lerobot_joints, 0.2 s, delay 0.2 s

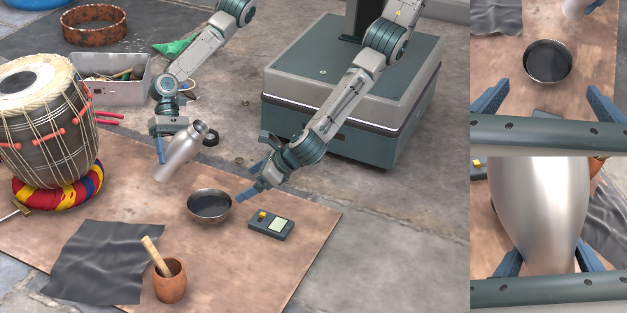R joints 14 14 57 63 -49 -105, 636 -291 135, 55 49 -68, 83 -43 36, 67. L joints 31 -12 35 39 -58 -91, 643 -58 147, 14 -69 -71, -98 -21 0, 110. Torso joints 287. Camera 1726 506 1137, -70 -39 -59, -49 87 0
{"right_j1.pos": 14.4, "right_j2.pos": 14.2, "right_j3.pos": 57.1, "right_j4.pos": 62.7, "right_j5.pos": -48.8, "right_j6.pos": -104.5, "right_grip.pos": 61, "left_j1.pos": 31.1, "left_j2.pos": -12.4, "left_j3.pos": 35.1, "left_j4.pos": 38.7, "left_j5.pos": -58.3, "left_j6.pos": -91.3, "left_grip.pos": 100, "t1.pos": 286.6}

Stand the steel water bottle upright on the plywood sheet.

{"right_j1.pos": 12.9, "right_j2.pos": 15.5, "right_j3.pos": 56.1, "right_j4.pos": 76.2, "right_j5.pos": -52.7, "right_j6.pos": -107.4, "right_grip.pos": 52, "left_j1.pos": 31.1, "left_j2.pos": -12.4, "left_j3.pos": 35.2, "left_j4.pos": 38.7, "left_j5.pos": -58.3, "left_j6.pos": -91.3, "left_grip.pos": 100, "t1.pos": 286.7}
